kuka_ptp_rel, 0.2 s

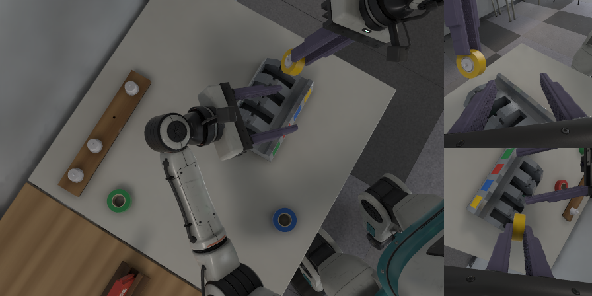R joints 77 36 -76 105 -101 66 -75, 504 -17 162, 24 48 -84, 55 65 53, 18. L joints 36 22 -20 82 91 -101 106, 450 70 120, -25 -82 -52, -96 29 -1, 74. Torso joints 331. Base. Camera 335 297 971, 14 -10 -98, -60 -80 -1

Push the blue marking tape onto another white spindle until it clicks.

R: PTP_REL {A1 0.95, A2 -2.63, A3 -0.77, A4 0.07, A5 -4.46, A6 3.19, A7 17.67}
R: GRIP(0.0)
L: PTP_REL {A1 -3.92, A2 7.64, A3 -2.50, A4 12.52, A5 -0.16, A6 1.09, A7 4.08}
